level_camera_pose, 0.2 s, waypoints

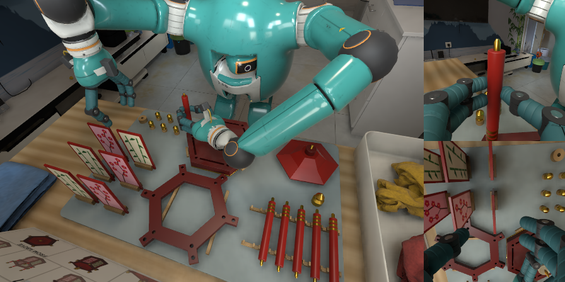R -248 320 401, 0 100 0, 33 0 95, 60, tips 0 -39 145, 12 38 147, -12 38 147. L -98 412 496, -57 13 81, 82 0 57, 11, tips 0 15 144, 12 -14 146, -12 -14 146. Base. Camera 1340, -5 74 67, 100 7 0
R438580350500600500533500595060t500500500i500500500m500500500 L476603374443513581582500557011t500500500i500500500m500500500 B500500500

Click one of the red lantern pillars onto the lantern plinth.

L476604374443513581582500557000t500476487i500520491m500520491
